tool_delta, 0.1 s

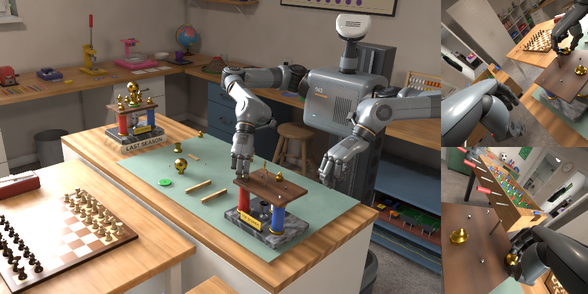R 92 626 1190, -1 100 -3, -24 -3 -97, 15, tips 13 30 123, 25 66 125, 6 58 123, -14 43 57. L 335 547 1021, 0 100 0, 89 0 46, 35, tips 17 -21 123, 26 -72 124, 6 -72 124, -13 -40 66. Base. Camera 799, 1 40 91, 100 -2 0

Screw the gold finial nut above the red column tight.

R503501500500500500502t500499500i500501500m500502500r500500500 L499500500500500500499t500500500i500500501m500499500r500500500 B500500500
